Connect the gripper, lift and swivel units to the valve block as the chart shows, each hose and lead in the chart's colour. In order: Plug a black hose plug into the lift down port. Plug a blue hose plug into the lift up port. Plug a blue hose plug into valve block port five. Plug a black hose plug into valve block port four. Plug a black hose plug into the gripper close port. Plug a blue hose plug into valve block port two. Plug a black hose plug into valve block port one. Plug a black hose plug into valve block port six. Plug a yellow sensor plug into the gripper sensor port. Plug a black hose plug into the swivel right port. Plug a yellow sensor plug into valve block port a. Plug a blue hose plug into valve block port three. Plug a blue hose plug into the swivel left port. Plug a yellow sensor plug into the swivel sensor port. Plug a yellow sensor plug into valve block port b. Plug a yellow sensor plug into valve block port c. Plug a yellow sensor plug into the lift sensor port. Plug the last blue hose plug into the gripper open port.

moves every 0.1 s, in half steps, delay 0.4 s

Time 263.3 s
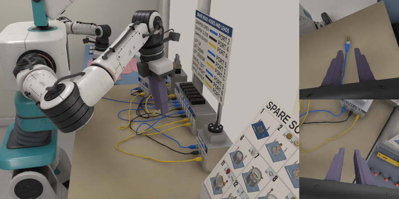C526 R510603445517598509548500412023e459569383 L432645600484599502512500599027e381582642

hold
L500502500500502500500
L498510499500510500500
L495518497500518500500
L493524496500518500500
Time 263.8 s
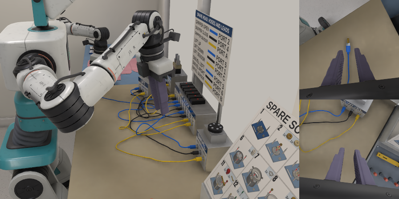C526 R510603445517598509548500412023e459569383 L431647600485599504523500597027e381582642

L494526498500514500500
L498518499
L500506500500502500500
hold
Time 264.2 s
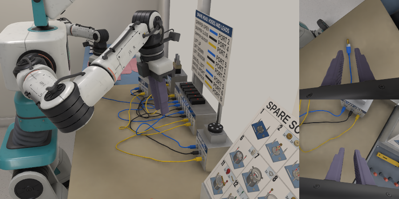C526 R510603445517598509548500412023e459569383 L430650599485599506533500594027e381583642

hold
L502524499
L505550497498500499500
L504554499
L502544501
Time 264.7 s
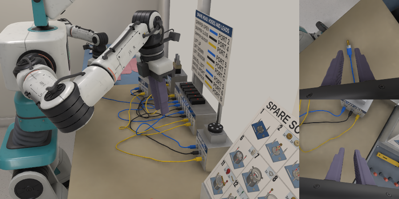C526 R510603445517598509548500412023e459569383 L430653599485599506537500593027e381584642

L500524500
hold
L500500500
L500500500500500500473
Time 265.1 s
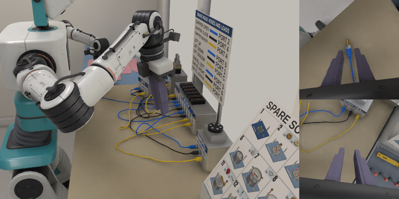C526 R510603445517598509548500412023e459569383 L431662599485599505536501593027e382587642

hold
hold
hold
hold
hold
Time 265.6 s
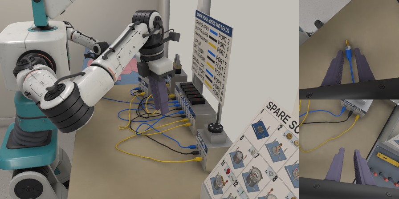C526 R510603445517598509548500412023e459569383 L430664599485599505536501593027e382587642

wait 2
L500476500
L502452501
L509444505500490500500
L516448510500478500500
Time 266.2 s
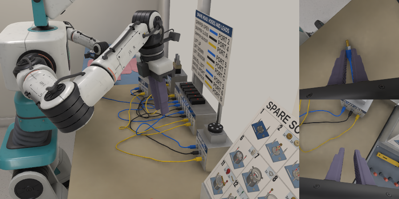C526 R510603445517598509548500412023e459569383 L430664599485599505537501593012e382587642

L524462517500468500500
L528478520500464500500
L530490518500462500500e512496501
L532494519500462500500e516494500
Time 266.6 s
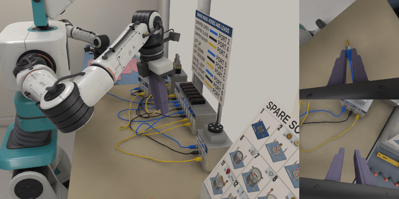C526 R510603445517598509548500412023e459569383 L432654600485599504532500595012e382585642

L534496519500462500500e515502500
L532500519500464500500e517506498
L530502520502464501500
L532500521502462499500
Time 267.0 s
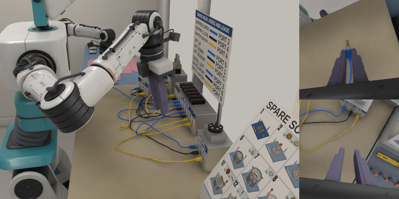C526 R510603445517598509548500412023e459569383 L439650604484599499501501600012e384583642

L532498519501462498500
L532500519500462500500
L532500519500462500500
L534500519500462500500
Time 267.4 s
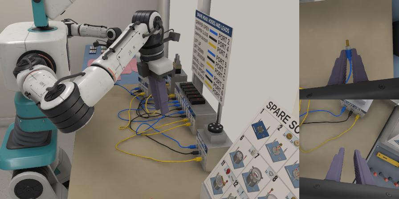C526 R510603445517598509548500412023e459569383 L445650608484599496476500597012e387584642

L534500519501464498500
L532500519501464498500
L532500519500462500500
L532500519500462500500
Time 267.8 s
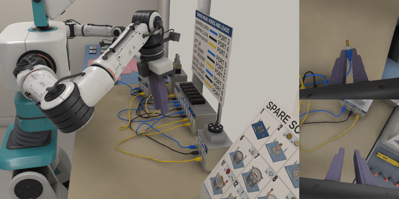C526 R510603445517598509548500412023e459569383 L452649612486599491449501586012e390585642

L532500519502462501500
L532500519502462501500
L532500519501462498500
L534500521501462498500
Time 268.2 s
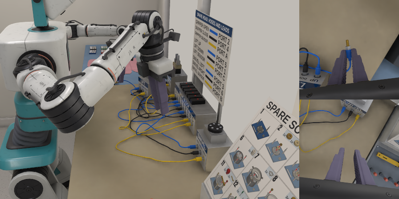C526 R510603445517598509548499412023e459569383 L459649616489599487427501568012e393587641

L532500521500464500500
L532498519500464500500e515496498
L534498519500462500500
L534500519501462498500
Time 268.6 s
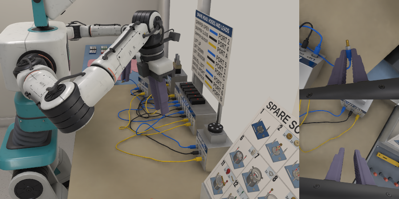C526 R510603445517598509548500412023e459569383 L467649621493599485410501544012e396588641

L532502519502462499500
L532500521502462501500
L534498521500462500500
L534500521500462500500
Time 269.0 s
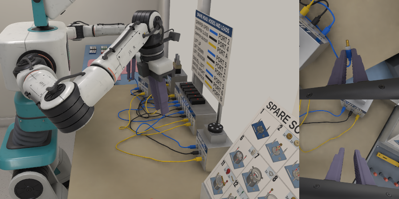C526 R510603445518598509548499412023e459569383 L474649625497599483401500517012e400588640

L534500519501462498500
L534500519502462499500
L532500521502462501500
L532500519500464500500
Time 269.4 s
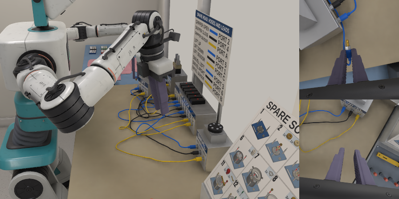C526 R510603445517598509548499412023e459569383 L482649630503599483401500484012e405589639

L534500519501464498500
L534500521501462498500
L532500521500462500500
L532500519502462501500
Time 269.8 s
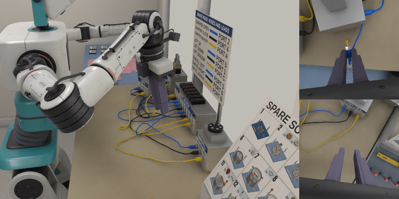C526 R510603445517598509548500412023e459569383 L488649634507599485408500460012e409589638

L534500519502462501500e527492491
L532500519501462498500
L531498516501462498500
L529500516500464500500
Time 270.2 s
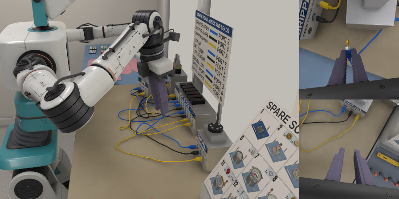C526 R510603445517598509548499412023e459569383 L496649638511599487424500435012e413590636

L530500512500464500500
L529500508502462499500
L526500505502462499500
L520500501500466500500
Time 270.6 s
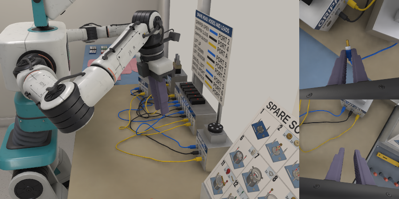C526 R509603445517598509548499412023e459569383 L502649642514599490446500416012e419589634

L514500502500480500500
hold
hold
hold
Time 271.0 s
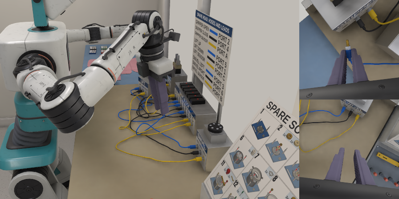C526 R510603445517598509548499412023e459569383 L508649643516599495471500404012e423589631

L501500498500496500500
L507500496500484500500
L515500491500470500500
L515500483500464500500
L512500476500464500500
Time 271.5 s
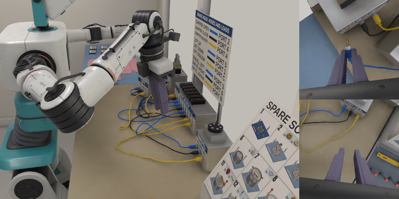C526 R510603445517598509548500412023e459569383 L509649643517599496477500403012e425589630

L507508475500468500500
L504518476500474500500
L502528484500486500500e498506499
L502530492498494499500
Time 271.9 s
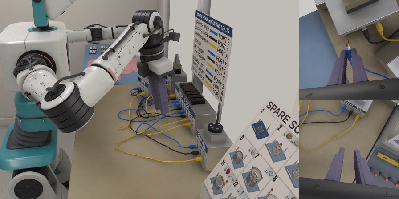C526 R510603445517598509548500412023e459569383 L512649641517599499496500400012e426589630

L501520498
hold
hold
hold
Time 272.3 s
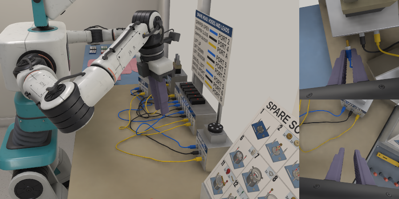C526 R510603445517598509548500412023e459569383 L513653636517599503515500401012e427591629

L508500502501498502500
L514500502503498505500
L512500501501498504500
L508500502
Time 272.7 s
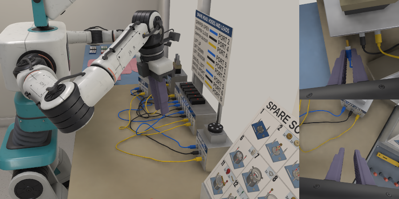C526 R510603445517598509548500412023e459569383 L513656636517599502516499401012e426592629

L510500503
L512500501
L508500500
hold
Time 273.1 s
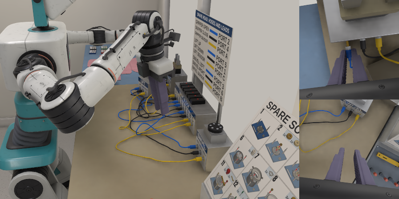C526 R510603445517598509548500412023e459569383 L515656636514599503518500402012e430591626

hold
L510500501501500498500
L514500502501500496500
L518500503
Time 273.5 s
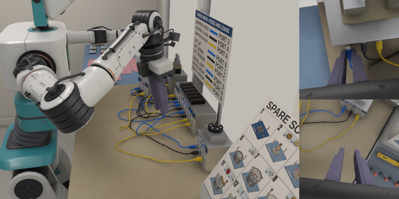C526 R509603445518598509548499412023e459569384 L516656637514599503518500402012e432591625

L518500503501500496500
L518502503502500494500
L520502503
L522502504
L524502504502500494500
